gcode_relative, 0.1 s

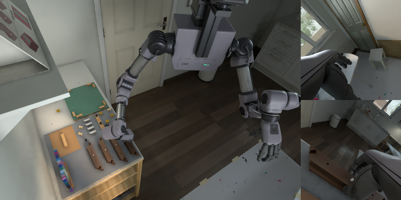R 259 -376 35, -2 3 -100, -51 86 3, 26, tips 14 26 124, 22 67 125, 5 67 125, -11 40 59, -27 38 54. L 520 209 436, 0 0 -100, -100 0 0, 96, tips 15 12 123, 26 -105 124, 5 -106 125, -16 -106 122, -40 -102 103. Base. Camera 911 -323 1142, -67 8 -73, 3 100 8

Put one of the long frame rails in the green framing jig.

T1 G91 G1 X0.4 Y-0.2 Z10.7 A0.0 B0.0 C0.0 S11.1
